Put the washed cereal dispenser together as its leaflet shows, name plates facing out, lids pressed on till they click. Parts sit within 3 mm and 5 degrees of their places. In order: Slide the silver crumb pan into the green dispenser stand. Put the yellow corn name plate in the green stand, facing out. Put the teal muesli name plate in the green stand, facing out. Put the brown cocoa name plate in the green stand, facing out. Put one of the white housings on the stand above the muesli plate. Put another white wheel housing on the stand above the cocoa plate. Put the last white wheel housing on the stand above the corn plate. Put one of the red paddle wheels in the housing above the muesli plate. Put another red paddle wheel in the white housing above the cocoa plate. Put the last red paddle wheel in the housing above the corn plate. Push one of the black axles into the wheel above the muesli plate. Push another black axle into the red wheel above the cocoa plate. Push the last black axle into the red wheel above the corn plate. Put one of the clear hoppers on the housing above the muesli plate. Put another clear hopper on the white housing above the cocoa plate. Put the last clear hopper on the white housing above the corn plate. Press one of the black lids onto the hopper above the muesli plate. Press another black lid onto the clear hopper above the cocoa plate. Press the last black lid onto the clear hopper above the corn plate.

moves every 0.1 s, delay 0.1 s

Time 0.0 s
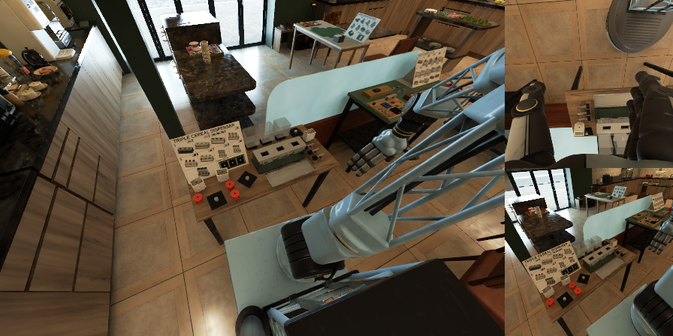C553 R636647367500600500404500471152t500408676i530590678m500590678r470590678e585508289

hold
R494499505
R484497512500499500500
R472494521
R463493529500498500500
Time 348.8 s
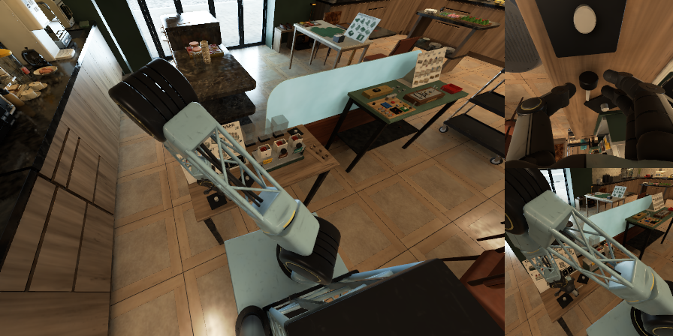C553 R469719373529592525462487592046t500464676i530533678m500533678r470625657e456544323

R500513500501500500500
R500506500
hold
hold
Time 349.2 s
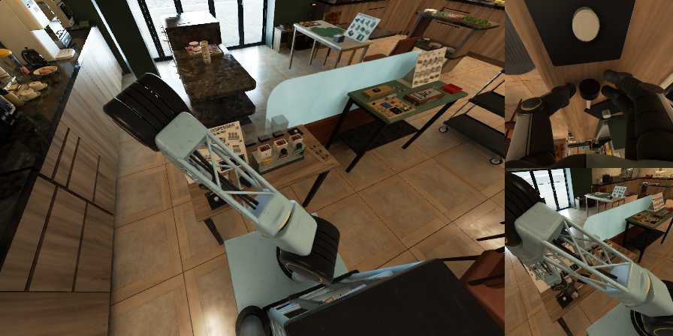C553 R469724373529592526462486592046t500464676i530533678m500533678r470625657e450550322

Rt500502500i500499500m500499500
Rt500505500i500495500m500495500
Ri500492500
Rt500505500i500495500m500495500
Rt500505500i500495500m500495500
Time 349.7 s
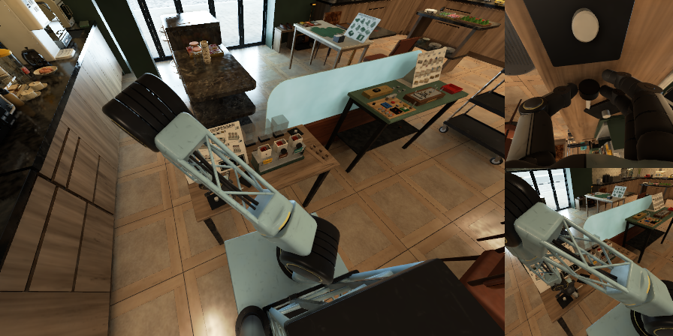C553 R468724373528592526462486592038t500468676i530530678m500529678r470625657e450550322

Rt500500501i500495500m500500501
Rt500499500m500501500
Rt500501500i500499500m500498500
Rt500510497i500495498m500492497r500497503
Rt500518494i500488496m500486496r500493506
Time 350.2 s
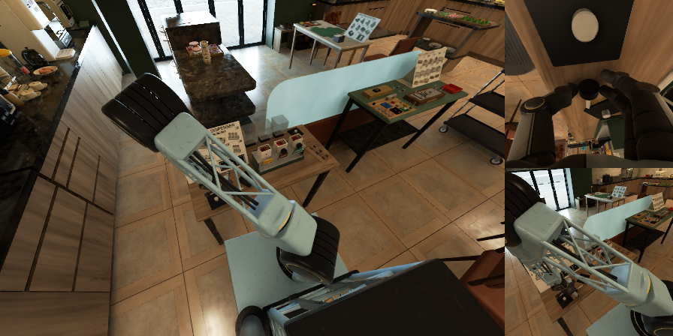C553 R468724373528592526462485592037t500469676i530528678m500529679r470625657e450550321

Rt500522492i500483495m500482494r500493506
Rt500517494i500490497r500492506
Rt500509497i500499500m500484495r500492506
Rt500503499i500507502m500488497r500492506
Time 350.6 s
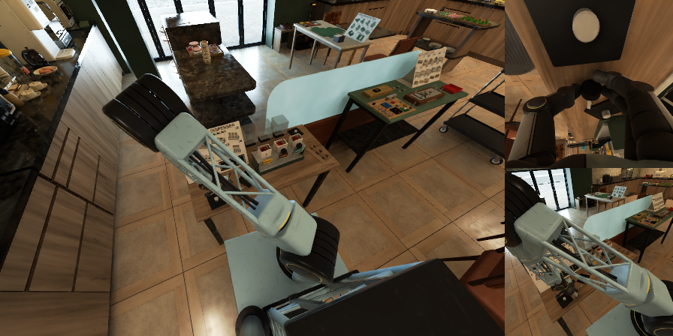C553 R469724373529592526462486592032t500476674i530514674m500531679r470616664e450550322

Rt500502500m500486497r500492505
R501499500i500505502m500487497r500492505
R501492500t500505499i500502501m500487497r500492505
R500485500m500489497r500492505
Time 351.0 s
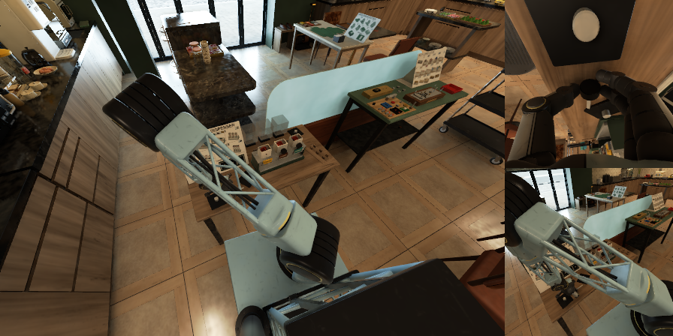C553 R469724373529592526462486592034t500473676i530521676m500529679r470607670e450550322

R500483500r500492504
R500487500
hold
R501498500t500505498i500501500r500497501
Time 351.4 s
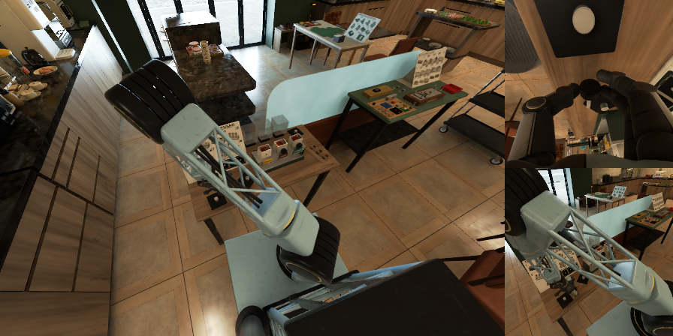C553 R468718373528592526462486591034t500473676i530521676m500529679r470598675e455544322

Rr500497501
Rm500490497
hold
Rt500507498i500499500m500489497
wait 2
R505496502498496500500e507495504
R510491505496492499500e517489512
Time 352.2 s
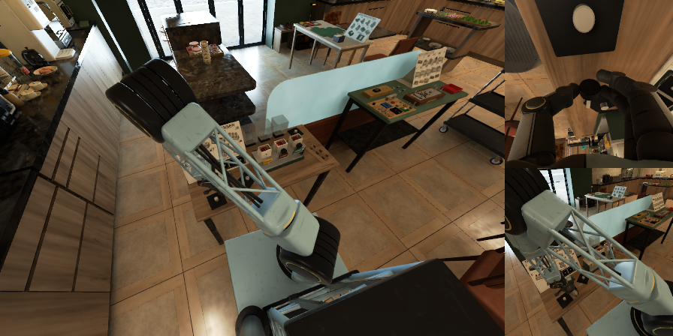C553 R469718373529592526462486592034t500472675i530521676m500529678r470595676e455543322

R516486509493488498500t500508498i500499500m500488497e530483521
R519483511492485497500t500510497i500498499m500487496e540480526
R521481512491484496500t500512497i500496499m500485496e545480527
R522480512491483495500t500513496m500484495e545481524
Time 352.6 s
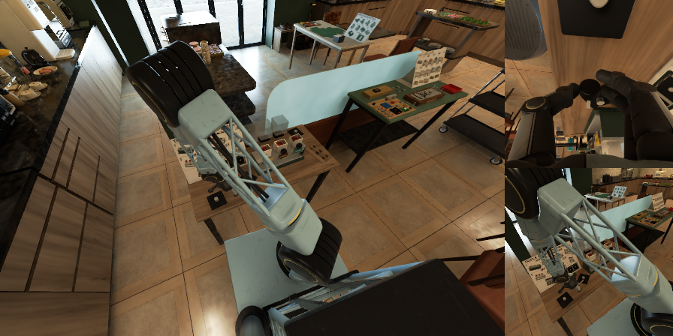C553 R475713376527594523447495585033t500473675i530520676m500529678r470595676e466537329

R522481512492483495500t500514496i500496499m500483495
R522482511492483494500m500481494
R522482511492484493500i500497499
R521482512493484493500t500512497i500499500m500483496
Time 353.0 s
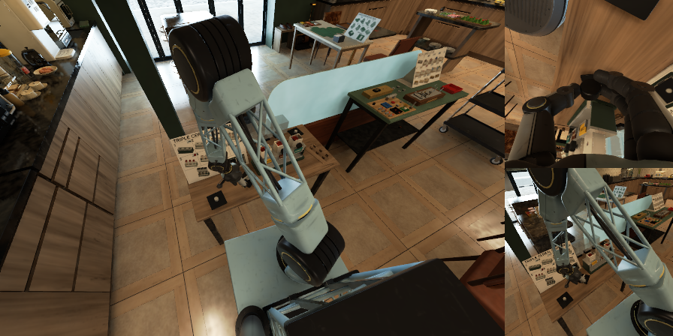C553 R484705380529594519428509569033t500474675i530516675m500530679r470595676e484530337

R521482511494483493500t500511497i500501500m500484496
R521481511495483492500t500510498m500485496e518490499
R521482511495483491500t500507498i500503501m500485496e516492499
R520482511496484491500t500506498i500503501m500486496e521492503
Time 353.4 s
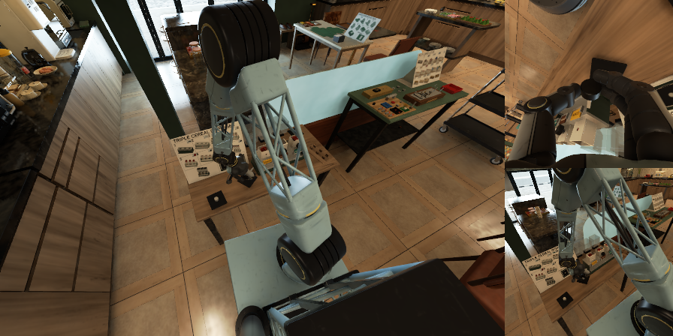C553 R493697385535592518415523547033t500474676i530516675m500530679r470595676e495526339

R521482510497484491500t500506498i500503501m500487496e520493501
R521483510497484491500t500505499i500503501
R516487507498487492500e513495499
R510490506499490494500t500506498i500501500m500486496e517497505
